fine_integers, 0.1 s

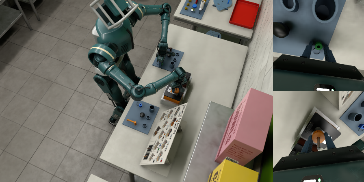R 523 -81 161, 0 1 -100, -66 -75 0, 39. L 314 195 22, 0 -1 -100, 0 -100 1, 38. Base. Camera 664 -1018 1679, -22 46 -86, 91 41 -2
52333,-8111,16064,-29325,11049,112,3905,31440,19482,2199,31347,-60,-34,3814,0,0,0

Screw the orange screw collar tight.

52314,-8131,16071,-27021,15850,89,3430,31435,19477,2205,31348,-60,-32,3815,-4,0,0
